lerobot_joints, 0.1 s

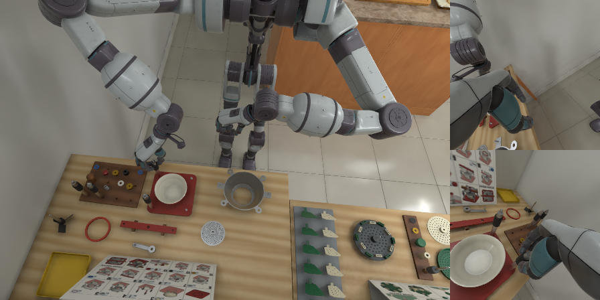R joints -48 129 25 127 51 -73 144, 531 -368 133, -1 2 -100, 51 -86 -2, 17, tips 22 39 153, 34 76 154, 9 75 153. L joints 75 38 -80 133 70 -60 0, 379 -79 198, -1 -3 -100, 3 100 -3, 23, tips 21 -28 153, 22 -88 154, 9 -54 93. Torso joints 545. Base. Camera 995 -63 1113, -50 -2 -87, -10 99 3
{"right_j1.pos": -48.3, "right_j2.pos": 129.4, "right_j3.pos": 25.2, "right_j4.pos": 127.5, "right_j5.pos": 51.1, "right_j6.pos": -73.1, "right_j7.pos": 144.4, "right_grip.pos": 14, "right_thumb_x.pos": 21.5, "right_thumb_y.pos": 38.8, "right_thumb_z.pos": 152.8, "right_index_x.pos": 34.3, "right_index_y.pos": 76.3, "right_index_z.pos": 154.2, "right_middle_x.pos": 8.9, "right_middle_y.pos": 75.4, "right_middle_z.pos": 153.4, "left_j1.pos": 74.8, "left_j2.pos": 38.2, "left_j3.pos": -79.8, "left_j4.pos": 132.9, "left_j5.pos": 70.0, "left_j6.pos": -60.5, "left_j7.pos": -0.5, "left_grip.pos": 19, "left_thumb_x.pos": 21.5, "left_thumb_y.pos": -27.9, "left_thumb_z.pos": 153.0, "left_index_x.pos": 22.1, "left_index_y.pos": -88.5, "left_index_z.pos": 154.2, "left_middle_x.pos": 8.6, "left_middle_y.pos": -54.3, "left_middle_z.pos": 92.9, "t1.pos": 545.0, "forward.pos": 0.0, "left.pos": 0.0, "turn_left.pos": 0.0}

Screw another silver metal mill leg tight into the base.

{"right_j1.pos": -52.5, "right_j2.pos": 132.7, "right_j3.pos": 30.9, "right_j4.pos": 122.7, "right_j5.pos": 65.5, "right_j6.pos": -80.5, "right_j7.pos": 156.8, "right_grip.pos": 1, "right_thumb_x.pos": 23.5, "right_thumb_y.pos": 52.8, "right_thumb_z.pos": 148.8, "right_index_x.pos": 32.3, "right_index_y.pos": 70.3, "right_index_z.pos": 152.3, "right_middle_x.pos": 8.8, "right_middle_y.pos": 73.2, "right_middle_z.pos": 152.6, "left_j1.pos": 74.7, "left_j2.pos": 38.1, "left_j3.pos": -79.9, "left_j4.pos": 132.9, "left_j5.pos": 69.9, "left_j6.pos": -60.5, "left_j7.pos": -0.4, "left_grip.pos": 20, "left_thumb_x.pos": 21.3, "left_thumb_y.pos": -27.6, "left_thumb_z.pos": 153.1, "left_index_x.pos": 21.8, "left_index_y.pos": -88.5, "left_index_z.pos": 154.2, "left_middle_x.pos": 8.5, "left_middle_y.pos": -54.2, "left_middle_z.pos": 92.6, "t1.pos": 545.5, "forward.pos": -0.2, "left.pos": 0.1, "turn_left.pos": 0.0}
